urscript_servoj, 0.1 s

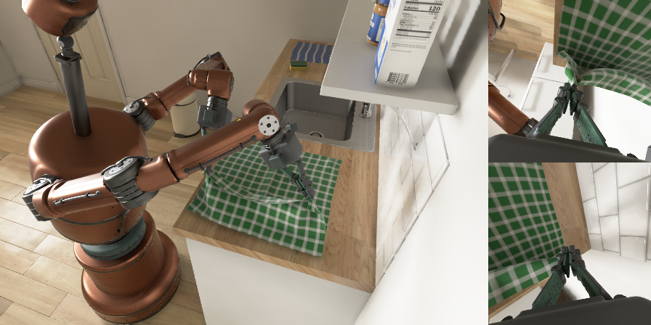R joints 130 31 -83 38 -92 81 -54, 868 -7 1074, 58 -4 -82, 82 1 58, 2. L joints 113 75 -56 120 129 -61 -13, 547 7 1071, 6 -71 -70, 100 2 5, 3. Torso joints 176. Camera 895 -621 1721, -25 70 -67, 95 33 -1
servoj([2.2668, 0.5401, -1.4448, 0.6611, -1.6033, 1.4159, -0.9482]) # right
rq_move(252) # right
servoj([1.9700, 1.3073, -0.9715, 2.0911, 2.2482, -1.0637, -0.2208]) # left
rq_move(250) # left
set_torso([0.176])

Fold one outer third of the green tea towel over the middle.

servoj([2.2640, 0.3701, -1.5069, 0.5678, -1.6673, 1.4164, -0.8927]) # right
rq_move(255) # right
servoj([1.7803, 1.4553, -0.9284, 2.1505, 2.3539, -0.9934, -0.4259]) # left
rq_move(245) # left
